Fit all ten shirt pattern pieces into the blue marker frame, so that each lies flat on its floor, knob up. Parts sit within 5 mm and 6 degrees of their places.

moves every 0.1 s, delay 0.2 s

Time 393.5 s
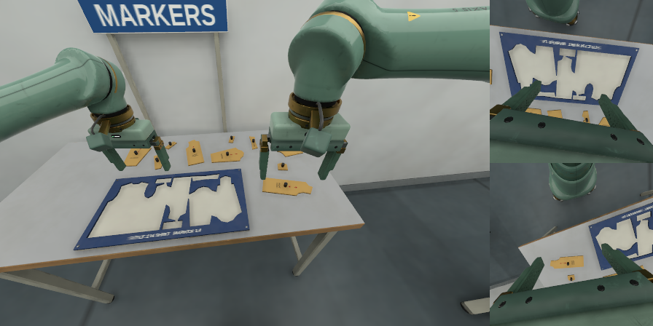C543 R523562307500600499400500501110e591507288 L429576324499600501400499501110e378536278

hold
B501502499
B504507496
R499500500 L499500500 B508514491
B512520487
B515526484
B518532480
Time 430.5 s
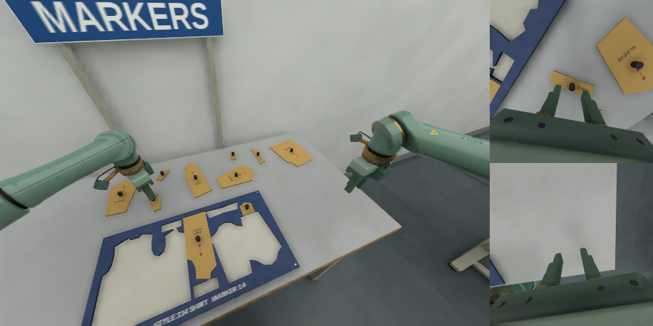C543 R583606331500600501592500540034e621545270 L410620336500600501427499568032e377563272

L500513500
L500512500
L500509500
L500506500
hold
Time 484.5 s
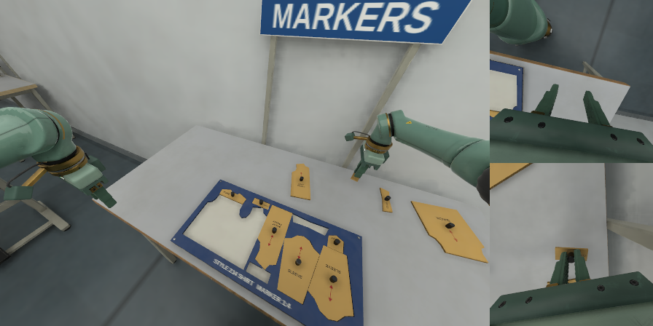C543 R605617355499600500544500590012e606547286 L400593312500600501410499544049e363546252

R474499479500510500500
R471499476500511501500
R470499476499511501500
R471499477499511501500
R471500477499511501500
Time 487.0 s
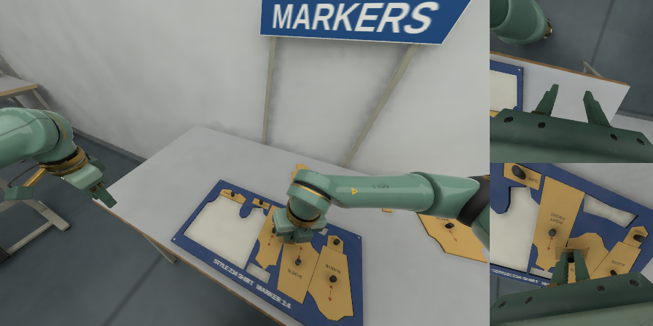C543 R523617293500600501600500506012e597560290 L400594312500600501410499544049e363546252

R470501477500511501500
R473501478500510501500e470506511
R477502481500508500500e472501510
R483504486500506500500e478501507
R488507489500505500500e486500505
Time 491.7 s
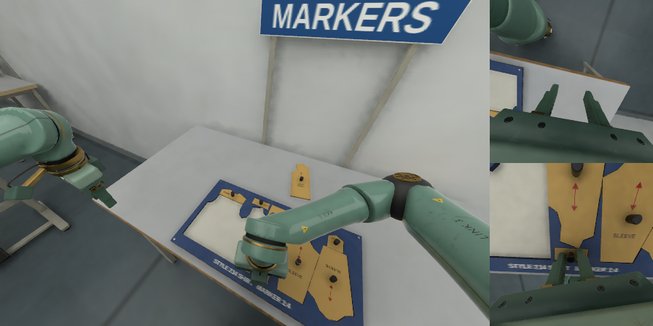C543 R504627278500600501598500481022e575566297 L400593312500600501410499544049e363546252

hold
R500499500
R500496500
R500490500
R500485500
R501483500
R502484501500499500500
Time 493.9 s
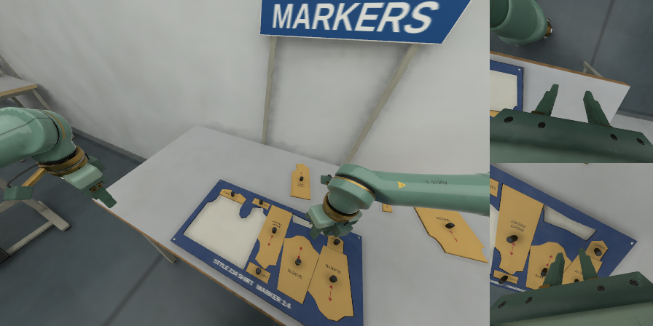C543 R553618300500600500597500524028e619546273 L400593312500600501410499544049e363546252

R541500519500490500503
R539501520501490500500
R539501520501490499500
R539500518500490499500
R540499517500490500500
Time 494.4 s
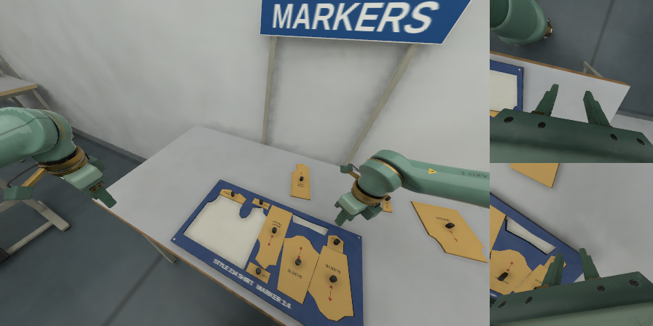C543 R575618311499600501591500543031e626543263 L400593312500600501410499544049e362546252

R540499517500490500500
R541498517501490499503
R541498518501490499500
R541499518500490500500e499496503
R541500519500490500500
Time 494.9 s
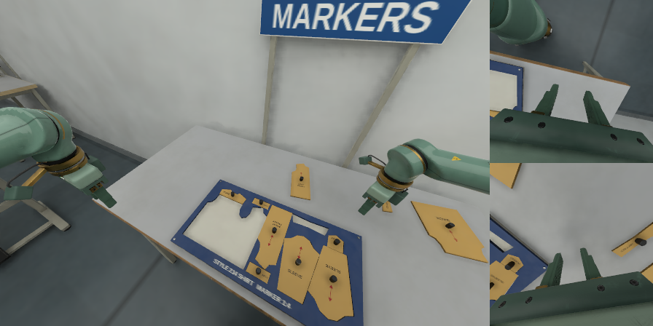C543 R598618321499600500581500559034e628542259 L400593312500600501410499544049e362546252

R540500520501490499500
R537500519501490499500
R534500518500491499500
R530503515500492499500
R524505512500494500500
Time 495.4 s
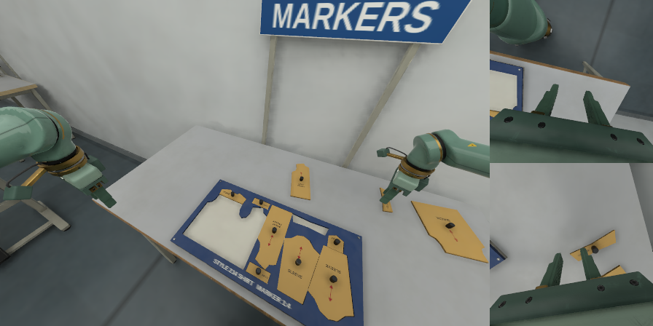C543 R620618332499600500568501573034e625542264 L400593312500600501410499544049e362546252

R515504508501496500500
R508502504501498499500
R504501501500499499500
hold
R500500500
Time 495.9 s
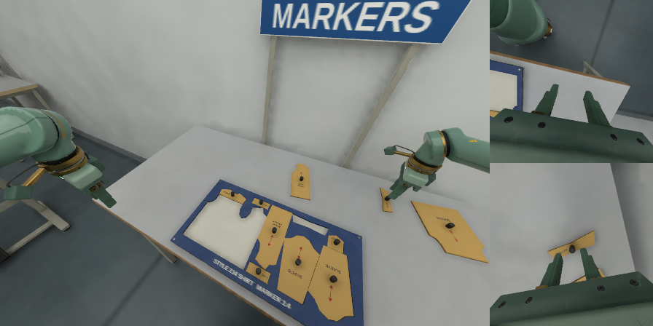C543 R628619335499600500563500578034e623543268 L400593312500600501410499544049e362546252

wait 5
R500499500
hold
hold
R499502499
R499506499500500500497
R500509499
R501512499501500500497
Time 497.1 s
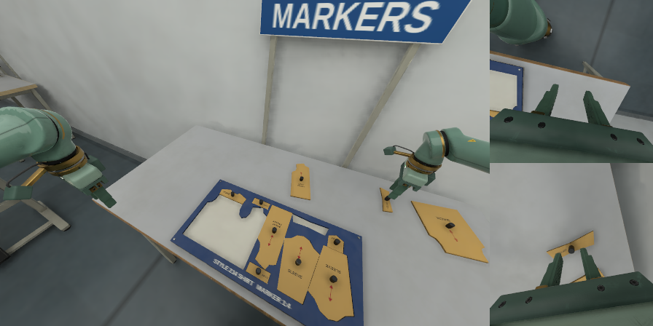C543 R628620335499600500563500578034e622544269 L400593312500600501410499544049e362546252

R500513499
R500512500
R499509500
R499505500
R500502500
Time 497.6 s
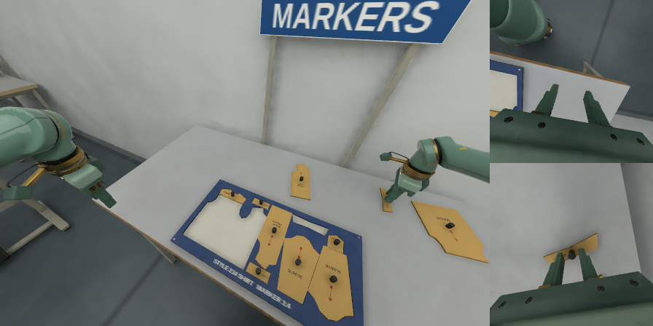C543 R628627335499600501563500578028e622547269 L400593312500600501410499544049e362546252

R501501500500500500497
R500500499
hold
R500499500500500500475
hold
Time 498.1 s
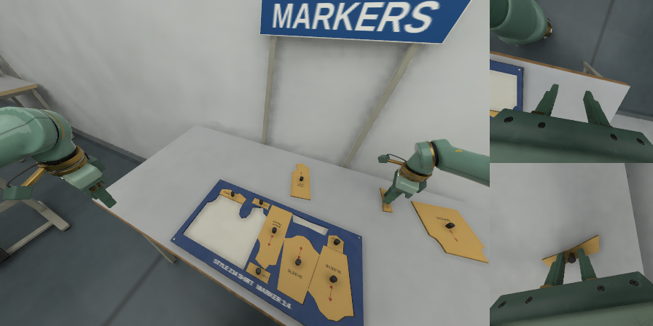C543 R628628335499600501563500578025e621547270 L400593312500600501410499544049e362546252

hold
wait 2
R500498499
R500495499500500501500
R500489499
R500484499
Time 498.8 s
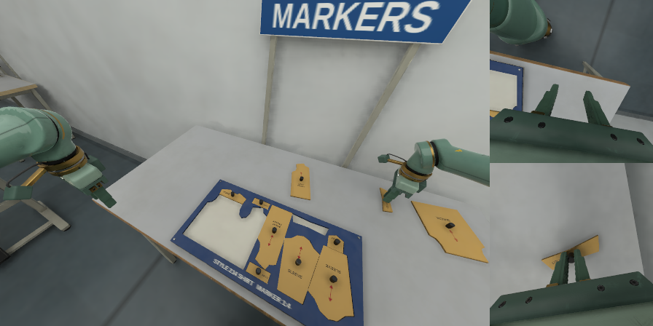C543 R628628335499600501563500578012e621547270 L400593312500600501410499544049e362546252

R498481499500501500500
R495481499500503500500
R491485497500506500500
R486491494500508500500
R480495492500511500500
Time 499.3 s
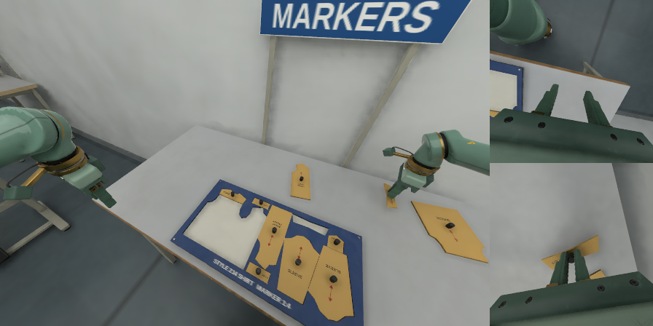C543 R626619335499600501565500576012e624543267 L400593312500600501410499544049e362546252

R475497491499514500500
R472498491499516500500
R471498491500517500500
R470499491500518501500
R470500491500518501500
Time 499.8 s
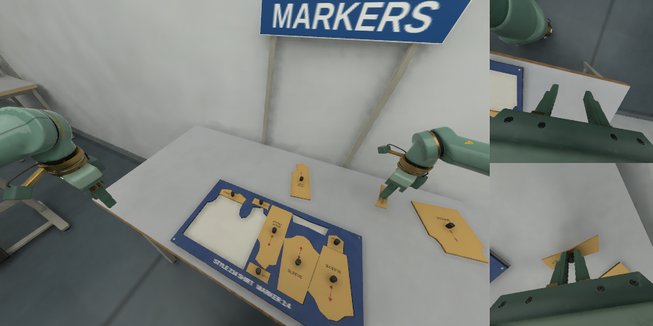C543 R615617331500600501580500559012e625542264 L400593312500600501410499544049e362546252

R470501490500517500500e499498502
R470501489500517500500
R469500489500517501500
R470501488499517501500
R469500490500518500500
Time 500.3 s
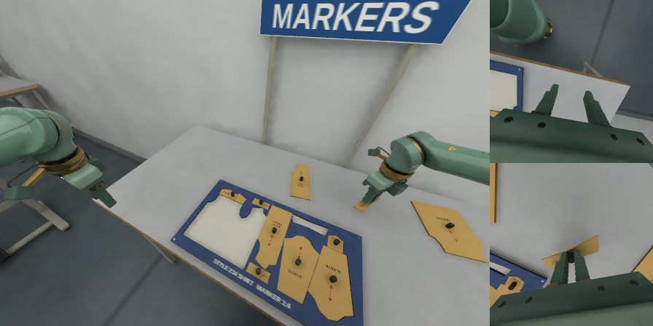C543 R596617326500600502597500526012e626542264 L400593312500600501410499544049e363546252

R469500491500518500500
R469500490500517501500
R469499489500517501500
R469499489499518500500
R469499489499518500500
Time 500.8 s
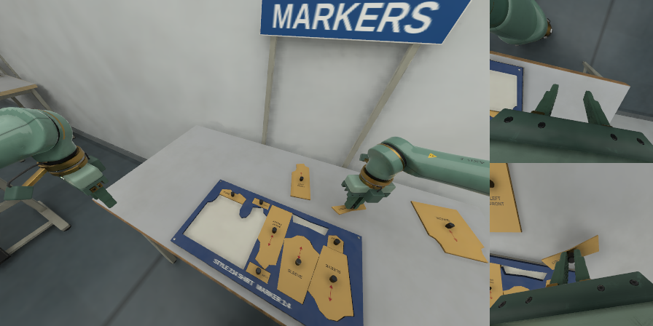C543 R578618321500600502600500493012e624544267 L400593312500600501410499544049e363546252

R470499489500517500500
R469499489500517500500
R470499490500517500500
R472500490500517501500
R475501491500515501500
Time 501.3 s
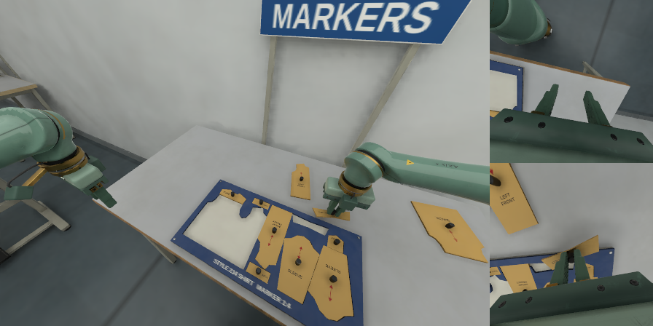C543 R561617316501600501592500460012e618547274 L400593312500600501410499544049e362546252

R478502493500512500500e490503512
R483505494500509500500
R488507496500507500500
R494509498
R499509499500501501500
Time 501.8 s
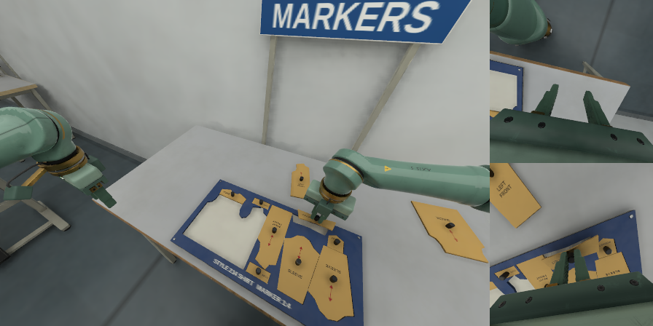C543 R550618312501600501580500440012e614549278 L400593312500600501410499544049e363546252

R500508499
R500506499
R500503500
R500501500
hold
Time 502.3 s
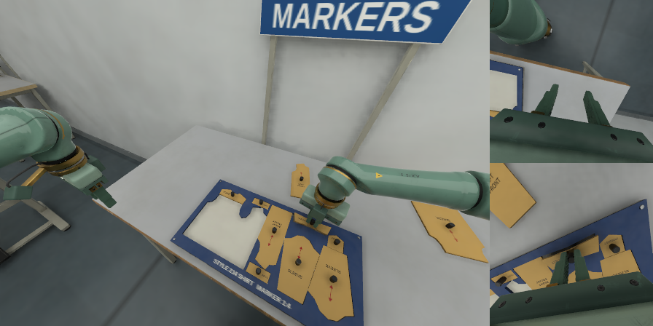C543 R548623312500600501578501437012e613552279 L400593312500600501410499544049e362546252

hold
R499500501500500499500
R499501502500501499500
R499502502
hold
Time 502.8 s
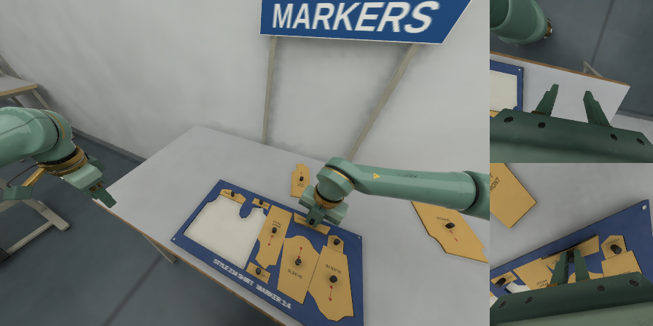C543 R548624312501600501578500437012e612552280 L400593312500600501410499544049e363546252

hold
R500500500
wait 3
R501500499
R501501499
R500502499
R499502500
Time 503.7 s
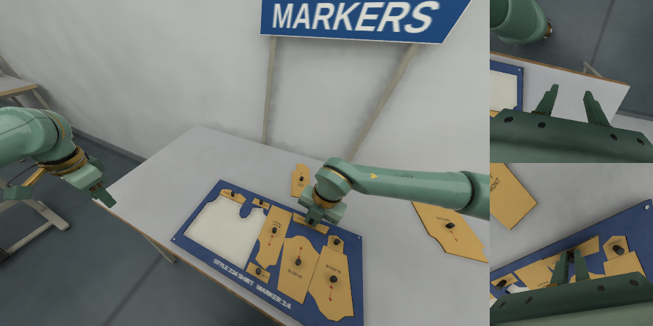C543 R548625313501600501577500437012e612553280 L400593312500600501410499544049e363546252

R500502500
R500502499
R500502499
hold
hold
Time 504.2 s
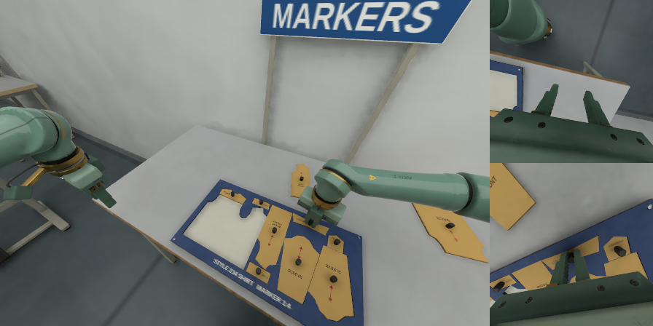C543 R547626313501600501577500437012e612553280 L400593312500600501410499544049e363546252

R500500500500500500514
R501500500500500500512
hold
R500499499
hold
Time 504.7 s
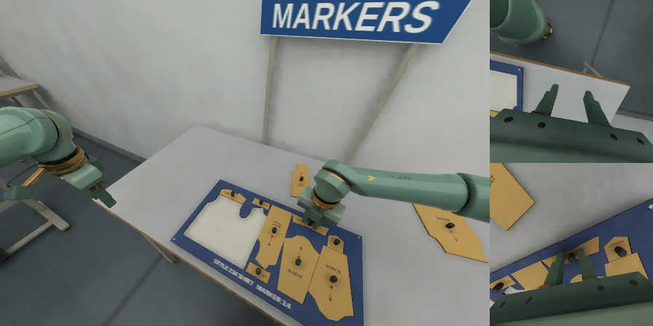C543 R548626313501600501577500437024e612553280 L400593312500600501410499544049e363546252

hold
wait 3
R500498500
R500496501
R500491500
R500487499
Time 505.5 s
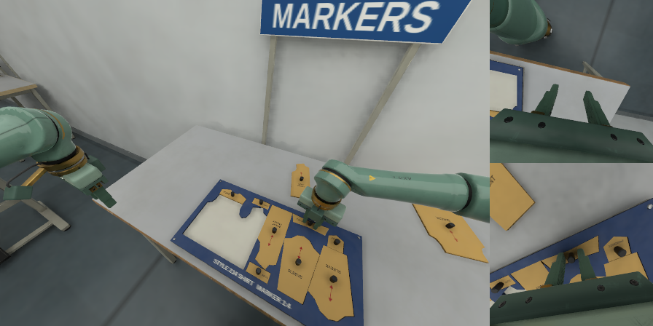C543 R548626313501600501577500437024e612553280 L400593312500600501410499544049e362546252

R501484499
R502483500
R506488500500501500500
R513493499500503500500
R521497499500505500500
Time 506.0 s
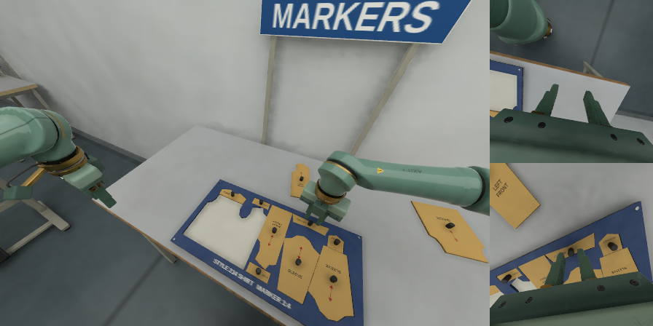C543 R548619313501600501577500437024e613550279 L400593312500600501410499544049e363546252

R528499499500507500500
R535500499500509500500
R540500500500510500503
R542500500500510500500
R543500500500510500500
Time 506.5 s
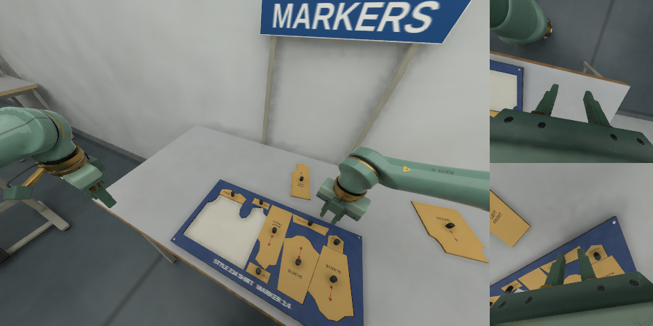C543 R563617313501600501568500427025e623548267 L400593312500600501410499544049e363546252

R543499500500511499500
R543499500500511499500
R544499500500510500500
R545500500500510500503
R544500499500511499500
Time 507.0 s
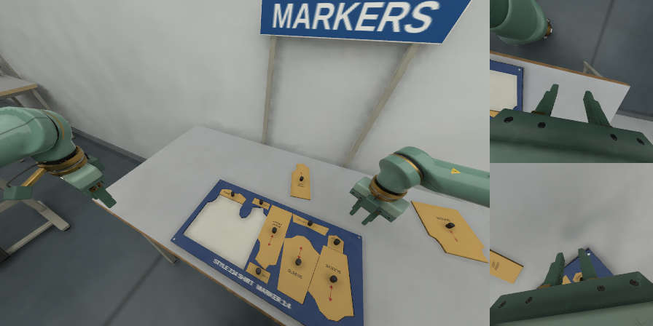C543 R585617314501600501554500416027e629546256 L400593312500600501410499544049e362546252

R543500498500511499500
R543499498500510500500
R543499498500510500500
R544499499500511499500
R544499499500511499503
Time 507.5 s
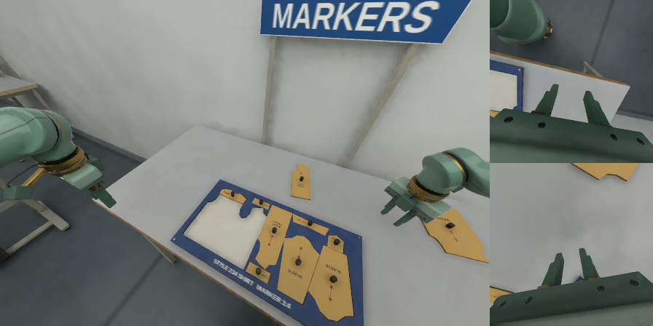C543 R612617313501600500534500406030e633544244 L400593312500600501410499544049e362546252

R543499499500511500500
R543500499501510500500
R543500499501510499500
R543501499500510499500e499498505
R542502500500510499500
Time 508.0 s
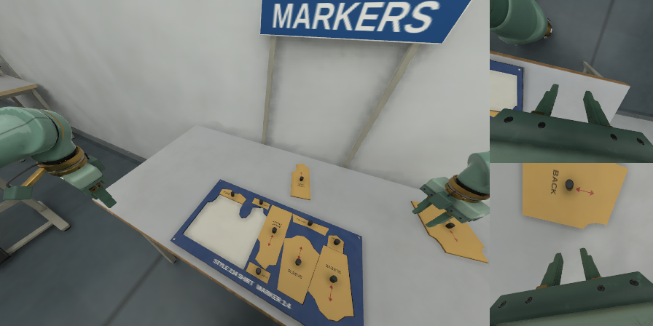C543 R637617313501600500514500401033e634543242 L400593312500600501410499544049e362546252

R539502500500510499503
R532503499500508499500
R525504500500506499500
R517503500500504500500
R509502500500502500500
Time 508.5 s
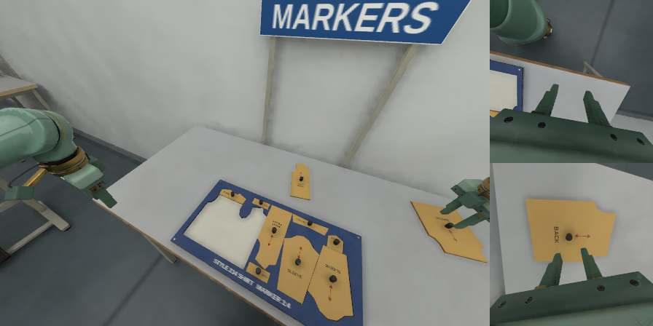C543 R658619313501600500497500400036e632545248 L400594312500600501410499544049e362546252

R504501500
hold
hold
R500502499
R500505499501500499496
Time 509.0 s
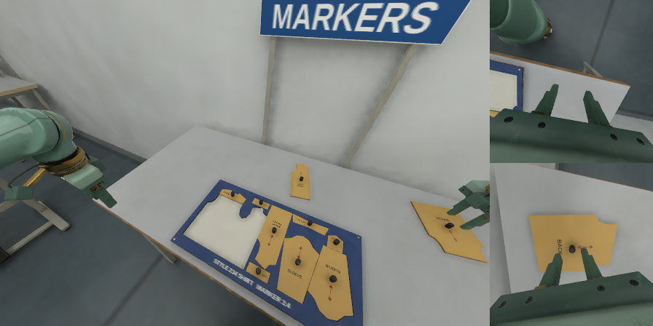C543 R662620314501600500494500400036e631546249 L400594312500600501410499544049e362546252

R499509499
R499512498500500500494
R499514499
R500513500
R500509499
